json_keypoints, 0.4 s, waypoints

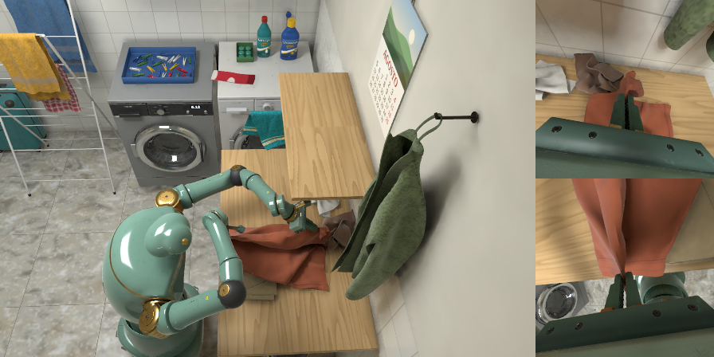R 368 100 985, 17 21 -96, 3 -98 -20, 6. L 723 106 1024, 74 -10 -67, -14 -99 0, 3. Base. Camera 435 -713 2450, 6 60 -80, 100 -6 3
{"right": {"points": [347.5, 75.2, 1100.9, 367.4, 112.8, 988.0, 368.3, 87.3, 982.7]}, "left": {"points": [634.8, 118.9, 1104.3, 721.4, 94.9, 1024.0, 724.6, 117.8, 1024.0]}, "base": [0.0, 0.0, 0.000]}

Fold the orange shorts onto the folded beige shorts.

{"right": {"points": [345.2, 59.1, 1091.2, 365.0, 104.6, 981.1, 366.2, 78.6, 973.9]}, "left": {"points": [634.8, 97.3, 1094.5, 721.3, 73.5, 1014.1, 724.4, 95.1, 1014.0]}}
